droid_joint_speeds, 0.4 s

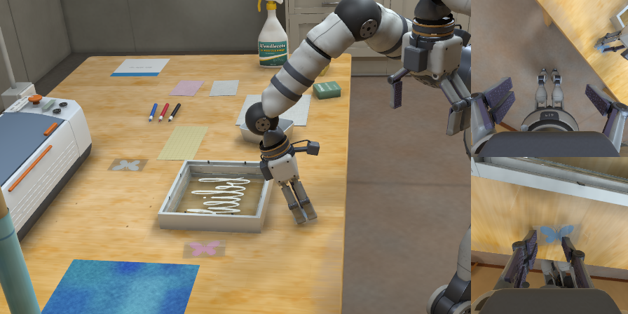R joints 149 -1 -19 91 29 -61 2, 404 -257 24, -26 23 -94, -58 -81 -4, 46. L joints 154 10 89 82 131 101 -105, 343 -1 308, 0 0 -100, 0 -100 0, 120. Torso joints 382. Camera 1111 598 773, -47 -74 -48, -82 57 -8

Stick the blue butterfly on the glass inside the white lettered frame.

[0.01, -0.01, 0.01, -0.01, 0.00, -0.01, 0.02, 0.62, 0.00, 0.00, 0.00, 0.00, 0.00, 0.00, 0.00, 0.00, 0.000]
